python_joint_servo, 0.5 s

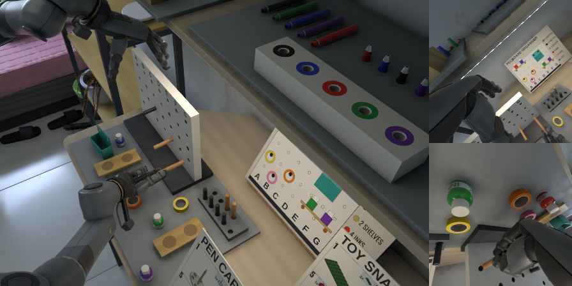R joints 68 60 -101 104 -24 -25 -19, 635 -63 93, 99 15 -3, -12 63 -76, 1, tips 17 37 123, 24 52 124, 6 57 125, -14 43 57. L joints 97 32 -53 84 63 -99 65, 630 -38 433, 0 0 -100, -100 0 0, 96, tips 17 13 122, 29 -106 123, 6 -107 125, -18 -107 121. Torso joints 730. Camera 476 -727 921, 30 62 -73, 90 -44 0
right.servo_j([1.184, 1.043, -1.767, 1.822, -0.420, -0.443, -0.324])
right.gripper.move(0.001)
right.move_thumb(0.017, 0.037, 0.123)
right.move_index(0.024, 0.052, 0.124)
right.move_middle(0.006, 0.057, 0.125)
right.move_ring(-0.014, 0.043, 0.057)
left.servo_j([1.692, 0.557, -0.932, 1.457, 1.098, -1.731, 1.135])
left.gripper.move(0.096)
left.move_thumb(0.017, 0.013, 0.122)
left.move_index(0.029, -0.106, 0.123)
left.move_middle(0.006, -0.107, 0.125)
left.move_ring(-0.018, -0.107, 0.121)
torso.move(0.730)

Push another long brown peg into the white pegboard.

right.servo_j([1.192, 1.012, -1.754, 1.757, -0.405, -0.416, -0.326])
right.gripper.move(0.000)
right.move_thumb(0.016, 0.045, 0.121)
right.move_index(0.024, 0.051, 0.123)
right.move_middle(0.006, 0.050, 0.121)
right.move_ring(-0.013, 0.043, 0.057)
